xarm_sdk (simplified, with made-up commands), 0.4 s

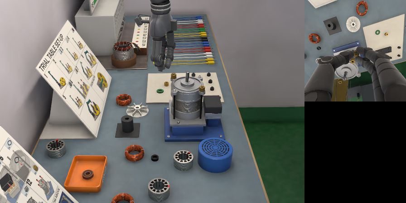R 763 -220 207, 0 -3 -100, 0 -100 3, 3, tips 0 -15 176, 15 12 178, -15 10 177. Base. Camera 383 782 727, 33 -78 -53, -93 -37 -3
arm.set_servo_cartesian([762.8, -220.1, 207.2, 178.0, 0.2, 0.0])
arm.set_gripper_position(16)
arm.move_thumb(0.0, -14.5, 176.1)
arm.move_index(15.2, 11.8, 178.3)
arm.move_middle(-15.2, 9.9, 177.5)
base.move(0.0, 0.0, 0.0)

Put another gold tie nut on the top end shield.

arm.set_servo_cartesian([715.9, -162.7, 224.2, 178.3, 0.5, 45.4])
arm.set_gripper_position(0)
arm.move_thumb(0.0, -9.3, 174.3)
arm.move_index(15.2, 7.3, 177.0)
arm.move_middle(-15.2, 8.1, 177.0)
base.move(0.1, 0.0, 0.0)
